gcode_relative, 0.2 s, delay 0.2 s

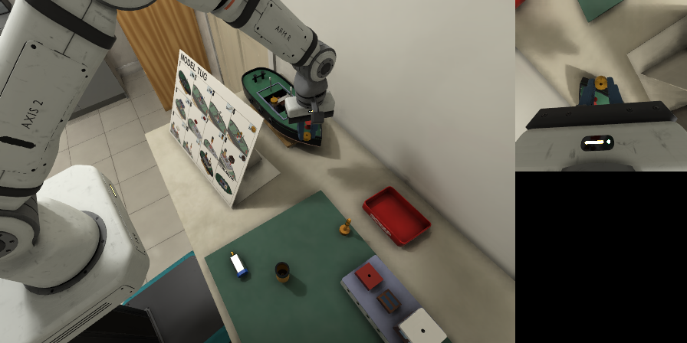R 665 -50 143, 0 1 -100, -87 48 0, 22. Base. Camera 307 -386 675, 28 50 -82, 79 -60 -10

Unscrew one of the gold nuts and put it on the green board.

G91 G1 X-33.0 Y-28.9 Z-16.8 A-0.1 B0.2 C-18.9 S12.7
